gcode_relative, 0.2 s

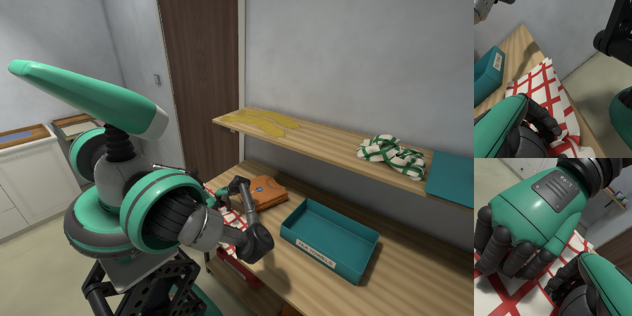R 416 30 16, 0 3 -100, -12 99 3, 28, tips 15 12 124, 21 56 127, 4 55 126, -13 59 122, -27 55 109. L 311 29 16, 0 -2 -100, 2 100 -2, 22, tips 14 -20 125, 21 -58 126, 4 -55 126, -13 -50 122, -27 -55 109. Base. Camera -128 -585 786, 63 59 -51, 68 -74 -1

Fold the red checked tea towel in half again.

T1 G91 G1 X0.0 Y0.0 Z0.0 A0.0 B0.0 C0.0 S25.0
T1 M100 (index) 0.1 2.1 -0.5
T1 M100 (middle) 0.0 -3.1 0.5
T1 M100 (ring) -0.1 -2.8 0.1
T1 M100 (little) 0.0 -3.3 0.1
T2 G91 G1 X0.0 Y0.0 Z0.0 A0.0 B0.0 C0.0 S18.2
T2 M100 (index) 0.0 -2.4 -0.7
T2 M100 (middle) 0.0 4.1 0.3
T2 M100 (ring) 0.0 0.9 -0.5
T2 M100 (little) 0.0 3.0 0.1
